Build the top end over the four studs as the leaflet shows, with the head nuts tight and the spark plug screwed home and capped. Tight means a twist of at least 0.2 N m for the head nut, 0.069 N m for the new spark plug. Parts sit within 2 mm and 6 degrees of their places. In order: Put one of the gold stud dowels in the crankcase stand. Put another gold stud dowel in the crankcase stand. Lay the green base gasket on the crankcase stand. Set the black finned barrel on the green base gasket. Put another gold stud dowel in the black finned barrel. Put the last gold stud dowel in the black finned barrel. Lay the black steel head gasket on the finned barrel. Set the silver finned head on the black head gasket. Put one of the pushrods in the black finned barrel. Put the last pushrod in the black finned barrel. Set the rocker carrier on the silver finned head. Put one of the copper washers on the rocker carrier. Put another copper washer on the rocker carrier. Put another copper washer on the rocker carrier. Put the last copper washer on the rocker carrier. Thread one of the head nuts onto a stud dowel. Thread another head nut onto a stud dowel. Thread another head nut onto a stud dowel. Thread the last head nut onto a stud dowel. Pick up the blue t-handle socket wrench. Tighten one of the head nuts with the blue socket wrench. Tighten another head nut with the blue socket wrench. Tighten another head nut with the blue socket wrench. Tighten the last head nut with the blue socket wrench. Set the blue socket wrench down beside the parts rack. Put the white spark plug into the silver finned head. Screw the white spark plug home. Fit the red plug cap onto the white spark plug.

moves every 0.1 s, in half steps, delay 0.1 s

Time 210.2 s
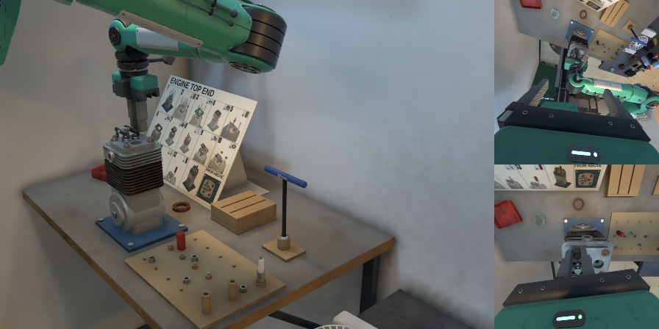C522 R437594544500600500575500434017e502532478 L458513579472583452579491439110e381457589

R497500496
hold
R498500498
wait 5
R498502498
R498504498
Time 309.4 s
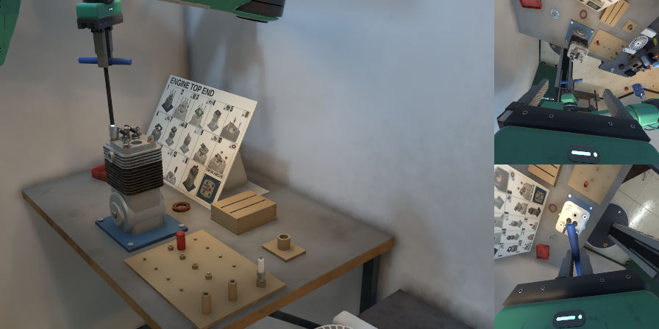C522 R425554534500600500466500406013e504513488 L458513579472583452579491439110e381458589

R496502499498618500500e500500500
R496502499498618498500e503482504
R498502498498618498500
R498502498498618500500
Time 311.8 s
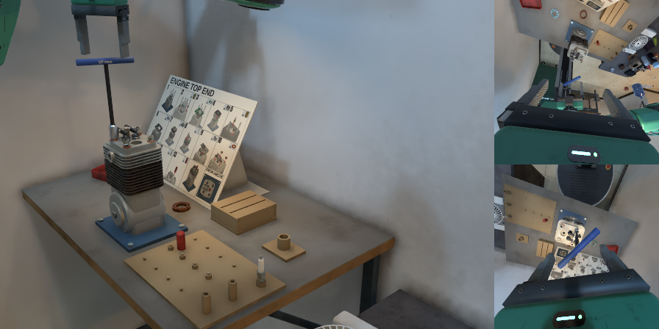C522 R425549533499600500404499529091e505507489 L458513579472583452579491439110e381458589

R496498501500382500500
R496498501502382500500e502484500
R496498499502382500500
R498498498500382500500
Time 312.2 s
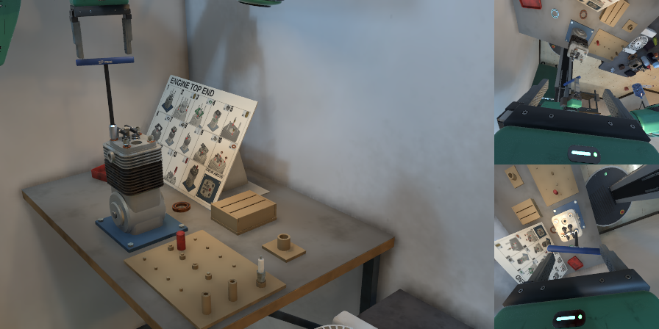C522 R425549534499600500417499444091e505505489 L458513579472583452579491439110e381458589

R498498498500380500500
R498498498502380500500
R498498498502382500500
R498500498500382498500
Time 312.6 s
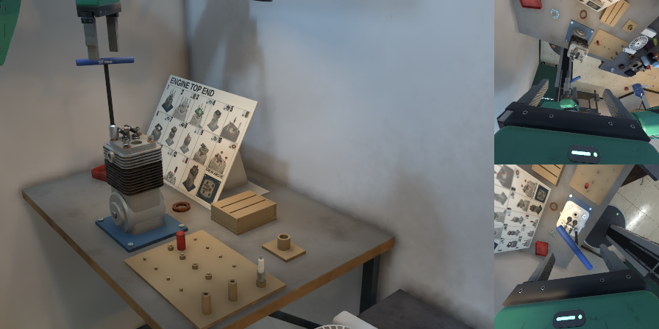C522 R425549534499600500493500400091e505504489 L458513579472583452579491439110e381458589

R496500501500382498500
R496498501500382500500
R498498500500382502500
R498498500502380502500e501488496
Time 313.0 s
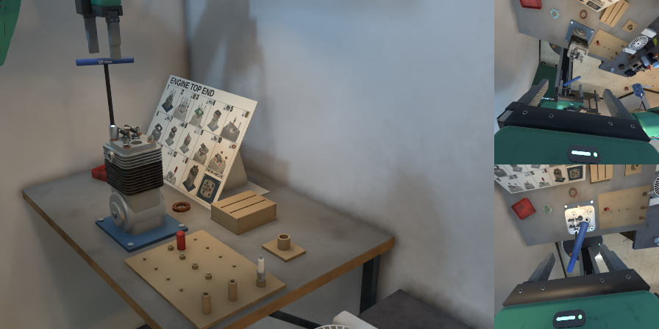C522 R425549534500600499573499431091e505503490 L458513579472583452579491439110e381458589

R498498498502380500500
R496498499500382500500
R496498499500382500500
R498502500500390500500
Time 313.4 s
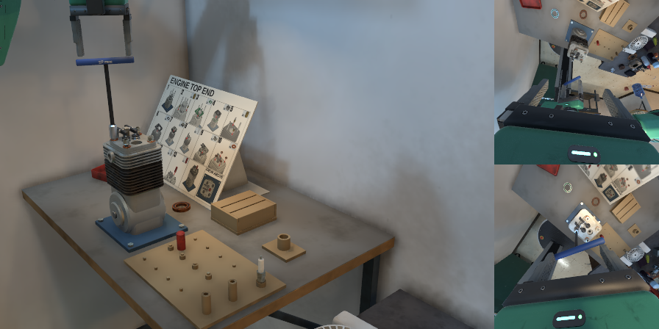C522 R425549533500600500599500514091e505501490 L458513579472583452579491439110e381458589

R498524498500430500500
R497542496
R497530496
hold
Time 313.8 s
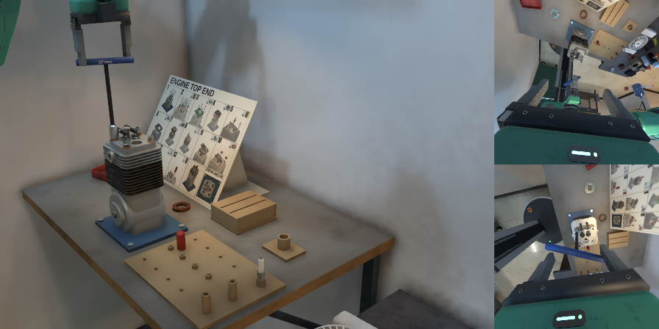C522 R425554533500600499578500562091e505504489 L458513579472583452579491439110e381458589

R496498501
hold
hold
hold
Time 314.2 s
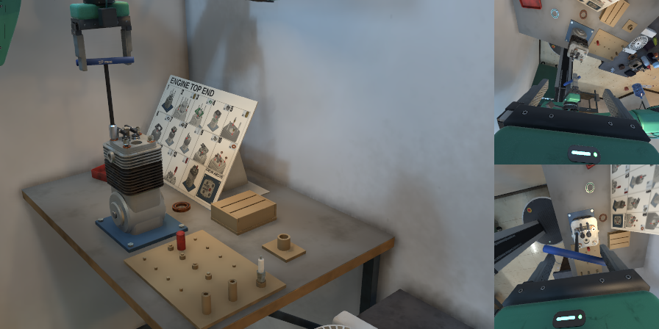C522 R425555533500600500578501562091e505505489 L458513579472583452579491439110e381458589

R498498498500548500460
R498500498500598500460
R496500499500618500460
R496500501500620498460
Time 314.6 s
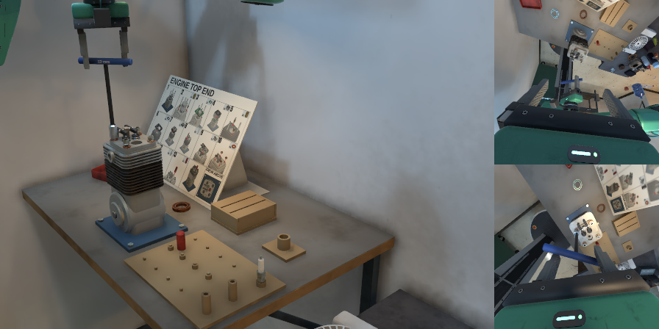C522 R425555533499600500598501520058e505506489 L458513579472583452579491439110e381458589

R498498500500618498460
R498498498500618500460
R496500499500618500460e498510498
R496500499500620498462
